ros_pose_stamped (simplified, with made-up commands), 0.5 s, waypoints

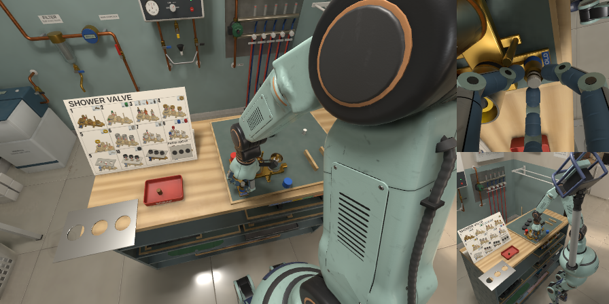R 348 39 67, -1 0 -100, -68 73 0, 22, tips 0 -19 146, 17 10 146, -15 9 146. Base. Head -17 52. Camera 44 188 669, 59 -18 -78, -30 -96 0
pose: {position: {x: 0.3481, y: 0.0392, z: 0.0674}, orientation: {x: 0.365, y: -0.931, z: -0.001, w: 0.004}}
gripper: {position: 0.0221}
thumb: {thumb_x: 0.0000, thumb_y: -0.0194, thumb_z: 0.1463}
index: {index_x: 0.0173, index_y: 0.0095, index_z: 0.1461}
middle: {middle_x: -0.0154, middle_y: 0.0093, middle_z: 0.1462}
base: {forward: 0.0000, left: 0.0000, turn_left: 0.000}
head: {pan: -0.299, tilt: 0.901}

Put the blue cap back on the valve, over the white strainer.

pose: {position: {x: 0.3485, y: 0.0385, z: 0.0916}, orientation: {x: 0.365, y: -0.931, z: 0.000, w: 0.004}}
gripper: {position: 0.0280}
thumb: {thumb_x: 0.0000, thumb_y: -0.0223, thumb_z: 0.1463}
index: {index_x: 0.0191, index_y: 0.0108, index_z: 0.1463}
middle: {middle_x: -0.0197, middle_y: 0.0118, middle_z: 0.1467}
base: {forward: -0.0001, left: 0.0001, turn_left: 0.000}
